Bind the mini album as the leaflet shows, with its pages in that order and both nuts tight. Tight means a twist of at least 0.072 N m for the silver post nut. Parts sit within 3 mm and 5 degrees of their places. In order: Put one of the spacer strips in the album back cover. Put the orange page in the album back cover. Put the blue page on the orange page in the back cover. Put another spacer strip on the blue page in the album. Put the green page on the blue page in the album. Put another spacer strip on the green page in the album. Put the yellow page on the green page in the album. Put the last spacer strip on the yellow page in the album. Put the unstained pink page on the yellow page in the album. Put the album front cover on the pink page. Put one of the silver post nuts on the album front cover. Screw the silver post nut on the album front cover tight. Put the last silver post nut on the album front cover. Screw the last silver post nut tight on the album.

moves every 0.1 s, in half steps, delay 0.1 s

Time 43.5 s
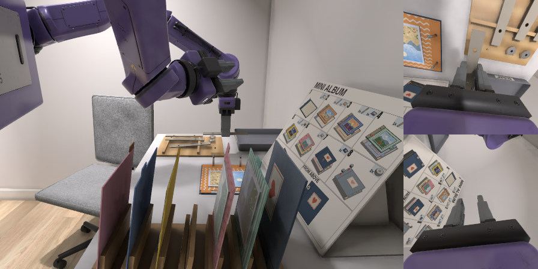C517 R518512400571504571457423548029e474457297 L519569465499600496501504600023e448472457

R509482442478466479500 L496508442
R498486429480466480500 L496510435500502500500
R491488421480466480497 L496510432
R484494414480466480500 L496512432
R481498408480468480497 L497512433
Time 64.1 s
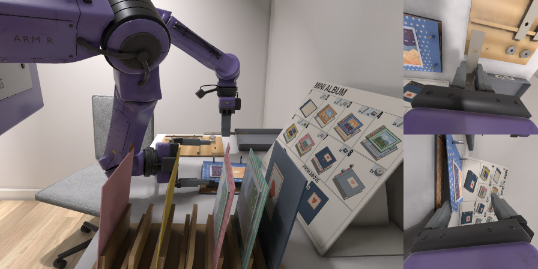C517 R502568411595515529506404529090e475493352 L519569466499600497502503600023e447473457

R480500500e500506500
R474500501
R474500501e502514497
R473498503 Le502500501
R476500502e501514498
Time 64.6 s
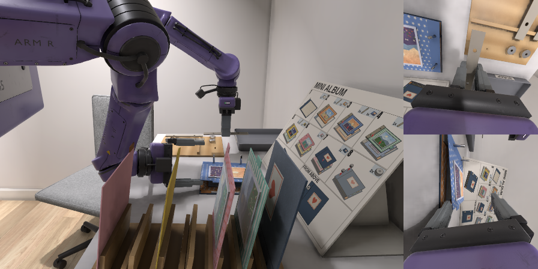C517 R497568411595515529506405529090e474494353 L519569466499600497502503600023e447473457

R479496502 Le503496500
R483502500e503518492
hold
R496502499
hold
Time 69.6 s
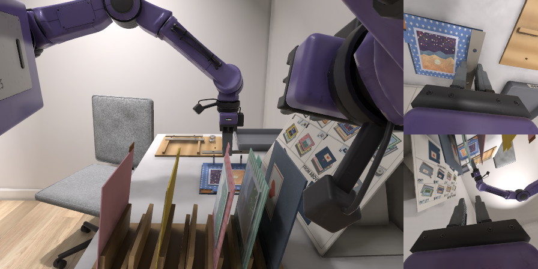C517 R527518323502534594402483508023e460450279 L518576440499600496503504600023e450471444

R468590483e543520542
R468592493e543526537
R473590503
R480584507
R487570510
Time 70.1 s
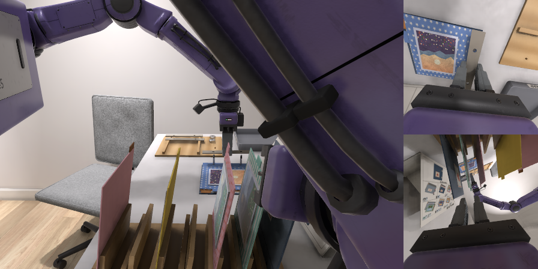C517 R521537321499535594401484505018e468456286 L518576441499600496503504600023e450471444

R493552510
R497530508
R499514504
hold
hold
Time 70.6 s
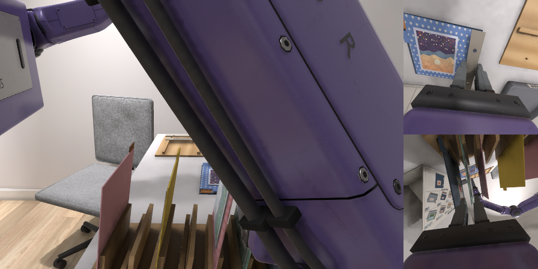C517 R521544322499535594401484505018e471460286 L518576441499600496503504600023e450471444

hold
R501502508 L500502500
R500506517 L503506500502500501500
R499510529 L503508500
R499510532 L503510500
R499510532 L500510500
R500508527 L500512500
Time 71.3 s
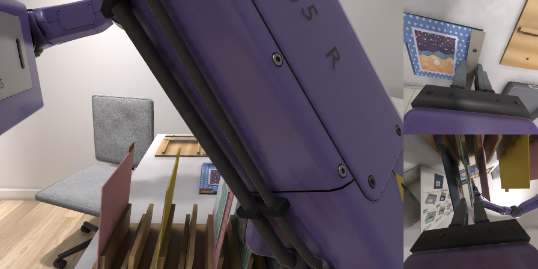C517 R521546327499535594401484505018e472460289 L518577440499600497503503600023e451473443

R498506519 L500512500
R498502509500500500482 L500512500
L500514500
L498516499
R500500500 L498518499
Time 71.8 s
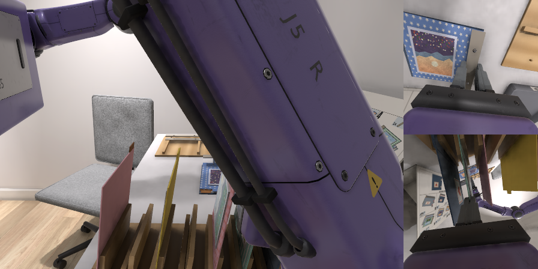C517 R520546330499535594401484505001e472460290 L518580440499600497503503600023e451475443

L500518500
L500520500
L500518500
hold
L497506500
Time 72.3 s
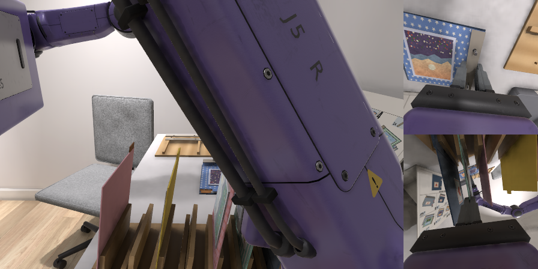C517 R520546330499535594401484505001e472461290 L518584440499600497503503600023e452478443

hold
hold
hold
L500500500499500502514
L500500500499500502511
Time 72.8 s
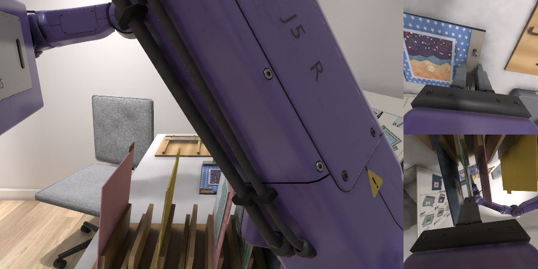C517 R520546330499535594401484505001e472461290 L518584440499600497503503600024e452478443

hold
hold
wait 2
L500498500
L500488500
L500472500500500500505
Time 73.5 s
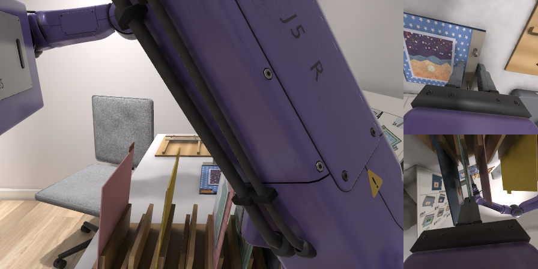C517 R520546330499535594401484505001e472461290 L518584440498600496503504600034e452478443

L500452503
L498438506
L484438525500500500497
L468448546
L455468571
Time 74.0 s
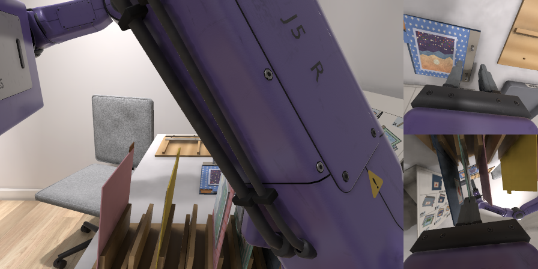C517 R520546330499535594401484505001e472461290 L516573444499600497503503600039e449468445

L447484585500502500507
L444494593
L442498594
L444498593
L442498594502502501500
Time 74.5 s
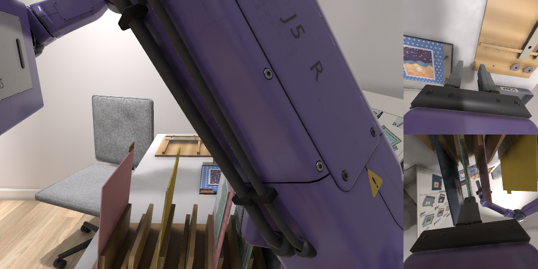C517 R520546330499535594401484505001e472461290 L504571462499600497504503600036e442459456

L442496594
L440496595
L440496595499502502500
L440498595
L441502593
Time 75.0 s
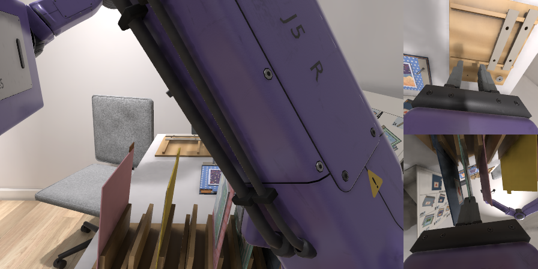C517 R520546330499535594401484505001e472461290 L491570482499600496505504600036e434455468

L447508588500502500500
L458524571
L472542551
L484552528
L493554512
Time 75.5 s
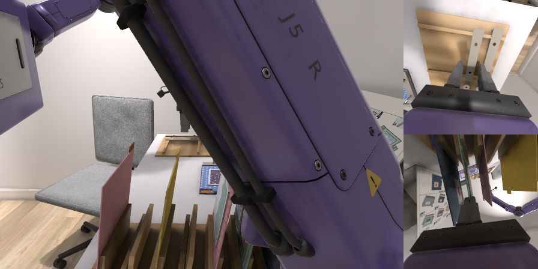C517 R520546330499535594401484505001e472461290 L483576496499600496506504600036e430459477

L499548502
L501540498
L501526498
hold
hold
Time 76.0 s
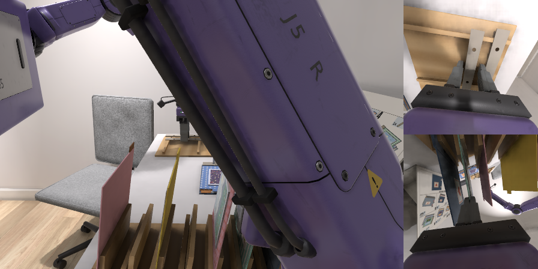C517 R520546330499535594401484505001e472461290 L483583497498600496506504600036e432464478

hold
L500500500500500500464
hold
L500500500
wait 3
R503488500 L500488500
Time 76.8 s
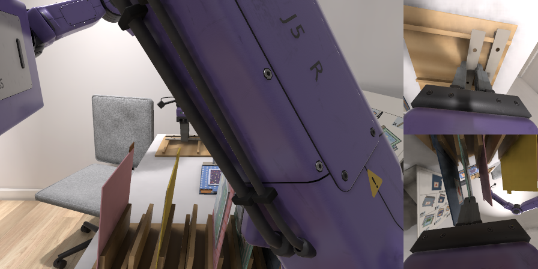C517 R520546330499535594401484505001e472461290 L483583497498600496506504600023e432464478

R504478501 L500478500
R506464499 L500466500
R507458500 L503462500
R507452500 L510460493
R507450500 L519460484
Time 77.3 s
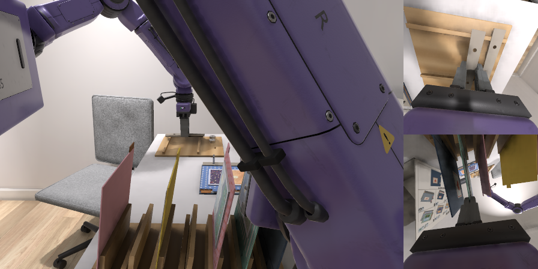C517 R522540330499535594401484505001e470456291 L483577497499600496506504600023e431460477

R509440502 L534468471500498500500
R512430501 L548478459
R513420502 L557488450
R515414504 L561492448500498500500
R515410504 L561492448
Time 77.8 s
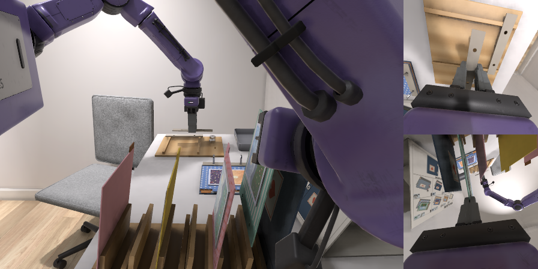C517 R524525330499535594401484505001e466448293 L493572488498600497505504600023e435460471

R515408504 L562492447
R516412502 L561492445500498500500
R516418502 L562490447
R513434502e482480501 L563490449
R509452502 L563492449
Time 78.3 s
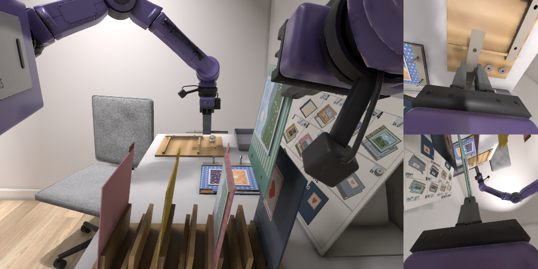C517 R527507331499535594401484505001e460441296 L506571477498600497504504600023e442465463

R504472501 L560492450500498497500
R502488501 L557492450
L548492459
L537494467500498500500
L520496483
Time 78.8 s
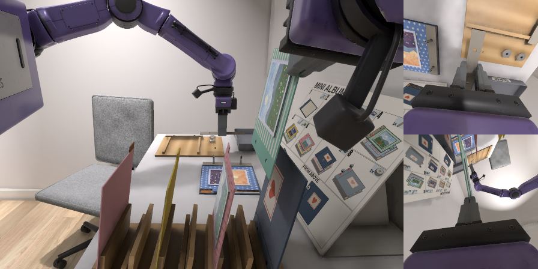C517 R528503331499535594401484505001e459440295 L518569468499600497503504600023e447471457

L509498492
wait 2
L500500500
R499500502
R502498511
R503494527502502501500
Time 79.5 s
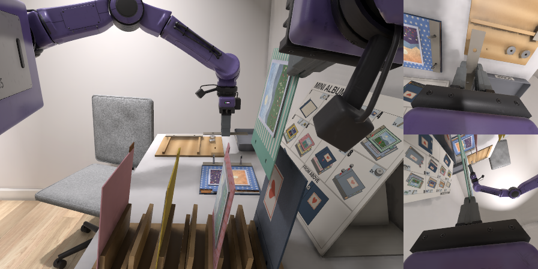C517 R528504331499535594401484505001e459440295 L519569467499600496502504600023e448472456

R505490554502504501500
R504488578503506502500
R506488596503506502500
R503488607505506504500
R504486612505506504500
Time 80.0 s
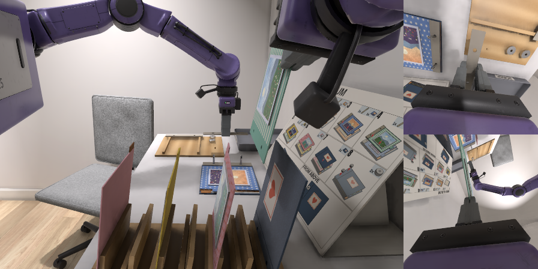C517 R529502345501533594402483508001e459437305 L519569467499600497502503600023e448472456

R504486615506508505500
R504488615510512507500
R501492613513516510500
R497498598515522514500e487492548
R495500581516526515500
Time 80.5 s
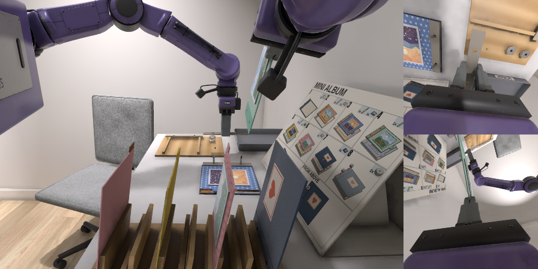C517 R529500369507528596404477514001e458435319 L519569467499600497502504600023e448472456

R492504561518528516500
R489506549520528517500
R487510540518528519500
R487510538518528519500
R488510536518528519500
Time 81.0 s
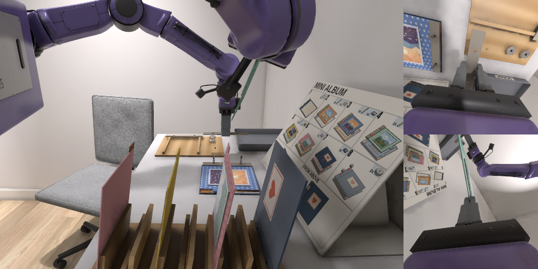C517 R527501382524517596412462529001e454433324 L519569467499600497502504600023e447473456

R488512536518528516500
R488512536518528516500
R488512536518528516500
R489512534518528519500
R489512534518528519500
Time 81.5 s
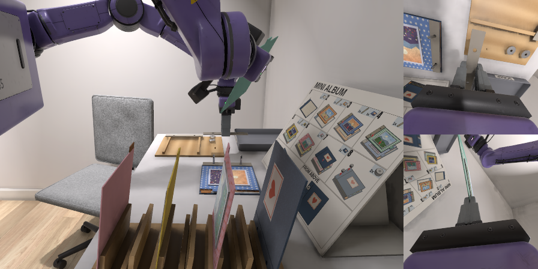C517 R524504390542509590425447540001e452433329 L519569467499600497502504600023e447473456

R489512534518528519500
R488512536518530519500
R487514535520528517500
R483518532520528517500
R481522528520528517500
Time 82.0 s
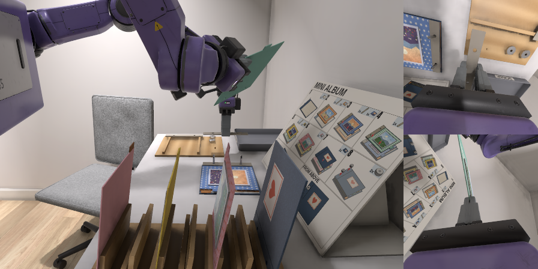C517 R521506398559504580443432546001e451434335 L519569467499600497502504600023e447473456

R480526527517528518500
R477530528517528518500e509514522
R475534527517528518500e523520512
R473538523520528517500
R474542518520528517500
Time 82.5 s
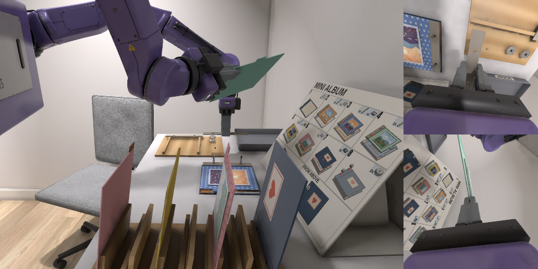C517 R516513404574503567462420546001e453437340 L519569467499600496502504600023e447472456

R472546517520528517500
R471546516518528519500e525538526
R468546513518528519500e534542518
R469546512518528519500
R469546512518528516500e533550522
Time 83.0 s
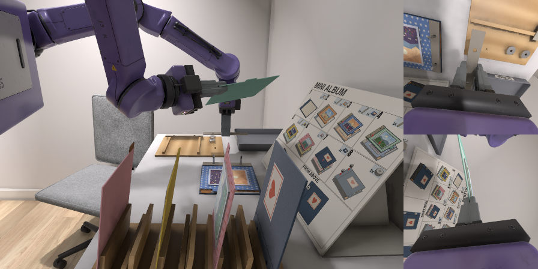C517 R510522408586506550483410540001e459445345 L519569467499600496502504600023e447472456

R468550513518528516500e533556522
R468558516518526516500e537566525
R470566513516524515500e539576524
R478576506513520512500e542586521
R483580502510514510500e543592512
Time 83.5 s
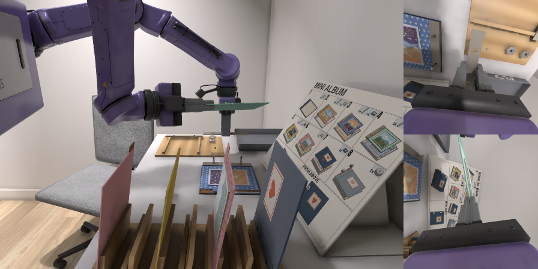C517 R503534411594512533501404529001e466459351 L519569467499600496502504600023e447472456

R490580500e537588507
R496574499503504502500e529582504
R498572499e523576502
R501570498
R501568496e513568502
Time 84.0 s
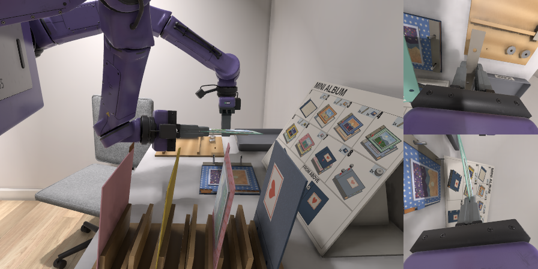C517 R502551411595514528506404526001e473477352 L519569467499600497502504600023e447473456

R501566496e514566498
R501558496 Le498500506
R502546497
R501530498
R501512498
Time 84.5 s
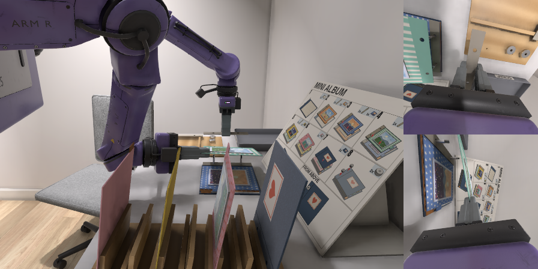C517 R502563410595514528506404526001e474488353 L519569467499600496502504600023e447473457

hold
hold
hold
R497504500
R497508500
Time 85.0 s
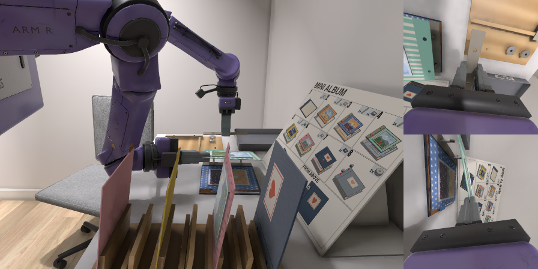C517 R502564410595514529506404526001e474489352 L519569467499600496502504600023e447473457

R497512500
R498510499e506516492
R500510500
R500510500e509520484
R499510502
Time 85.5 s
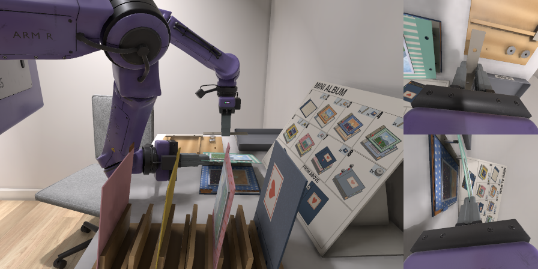C517 R502567410595514529506404526001e475492352 L519569467499600497502504600023e447473457

R499506502499498502500
R499504502
R500504500497500500500
R499506502496500499500
hold
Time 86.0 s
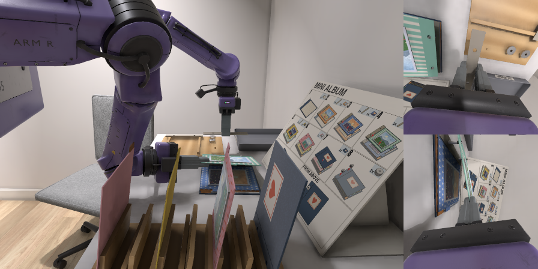C517 R502568411595515529507404527001e475494351 L519569467499600496502504600023e447473457

R500504500497500500500
hold
hold
hold
R500498500500500500514
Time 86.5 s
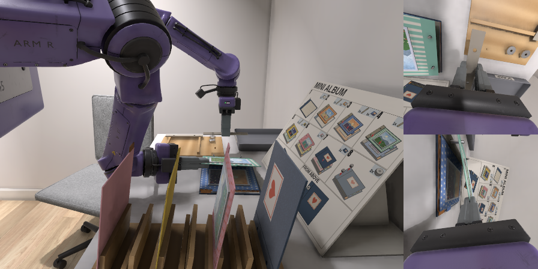C517 R502569411595515528507404529001e475494351 L519569467499600496502504600023e447473457

R500498500500500500509
hold
hold
R500500500500500500515
hold
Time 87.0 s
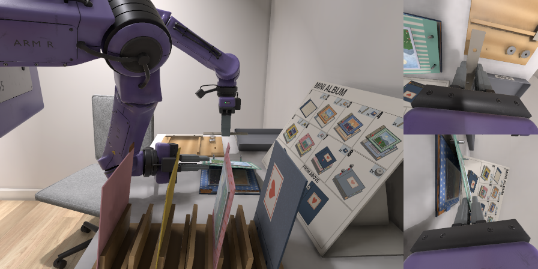C517 R502569411595516528507404529012e475494351 L519569467499600496502504600023e447473457

hold
hold
R498500499500500500515
hold
R498500499500500500515
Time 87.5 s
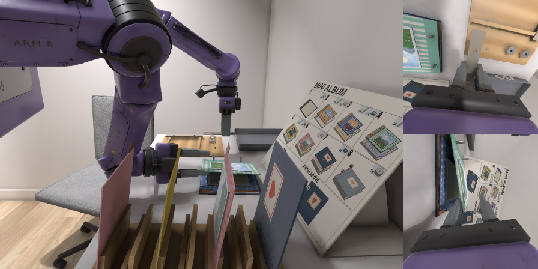C517 R502569411595516528507404529040e475494351 L519569467499600496502504600023e447473457

hold
R500500500500500500514
hold
R500500500500500500511
hold
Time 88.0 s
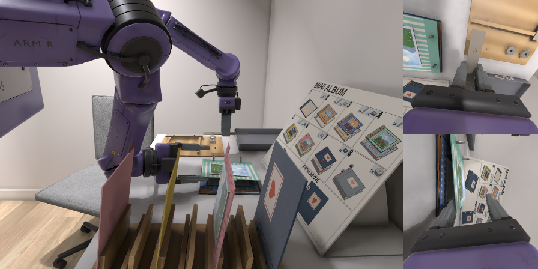C517 R502569411595516528507404529080e475494351 L519569467499600496502504600023e447473457

hold
R497498500
R492498501
R484498501
R479500502
R477500501
R474500501e496508505
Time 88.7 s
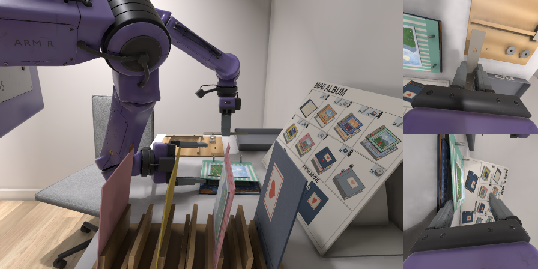C517 R499569411595516529507404529080e474493353 L519569467499600496502504600023e447473457

R474500501
R474500501e500514500
R477502501
R482500501
hold
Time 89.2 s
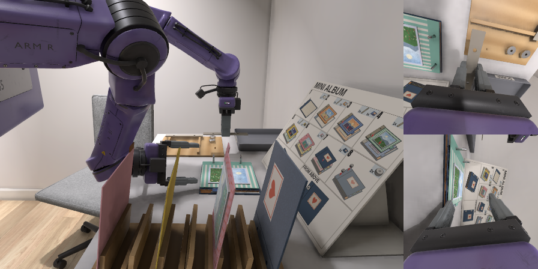C517 R494569411595516529507404529080e474495353 L519569467499600497502503600023e447473457

hold
R498500499
hold
hold
R499488502500500500495
R499474504500500500484
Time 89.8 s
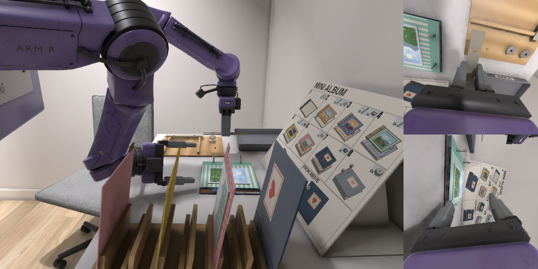C517 R493569411595516528507404529080e474495354 L519569467499600496502504600023e447473457

R500450507
R501434508498500499490
R500420510
R503414510500500500493
R512408511
